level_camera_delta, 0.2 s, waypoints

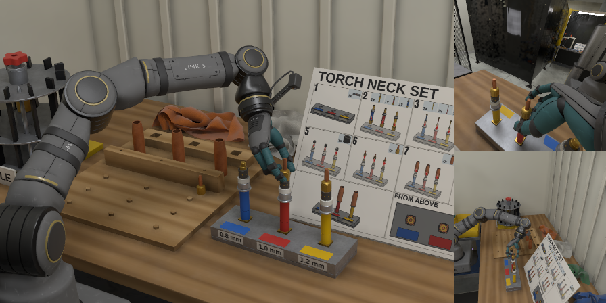R 70 643 1195, 49 84 -23, -43 0 -90, 21, tips 15 16 105, 23 69 104, 4 32 88. Base. Camera 792, -2 45 89, 100 5 0

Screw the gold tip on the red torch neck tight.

R500500499500471500499t499500500i500500500m500500500 B500500500
